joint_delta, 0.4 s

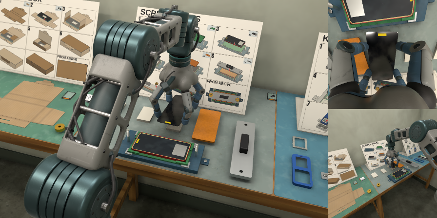R joints -10 0 42 67 0 70 -45, 701 116 62, 0 0 -100, 57 82 0, 98, tips 0 -58 157, 59 0 158, 0 59 158, -57 0 157. Torso joints 505. Camera 21 -275 647, 67 43 -60, 55 -83 2

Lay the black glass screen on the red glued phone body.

R485519449570504482619485t500512499i479500497m504479497r520500497
